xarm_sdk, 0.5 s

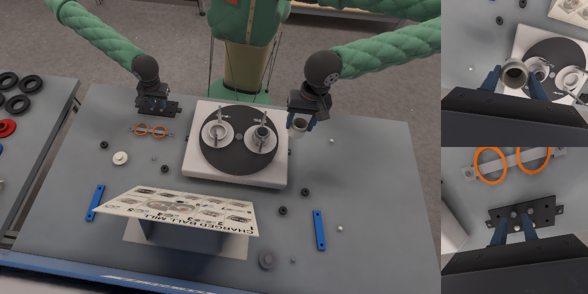R 606 -219 52, 0 0 -100, 14 -99 0, 30. L 666 317 235, 17 3 -99, 14 -99 0, 55. Base. Camera 1129 196 903, -43 -12 -89, -28 96 0
right.set_servo_cartesian([606.3, -218.5, 52.3, 179.9, 0.0, 8.0])
right.set_gripper_position(232)
left.set_servo_cartesian([666.0, 317.0, 234.8, -179.8, -9.9, 8.1])
left.set_gripper_position(427)
base.move(0.0, 0.0, 0.0)

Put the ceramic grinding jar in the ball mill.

right.set_servo_cartesian([606.1, -218.9, 52.1, 180.0, -0.1, 8.0])
left.set_servo_cartesian([671.3, 189.0, 237.6, -180.1, -9.9, 8.1])
left.set_gripper_position(351)
base.move(0.0, 0.1, 0.0)
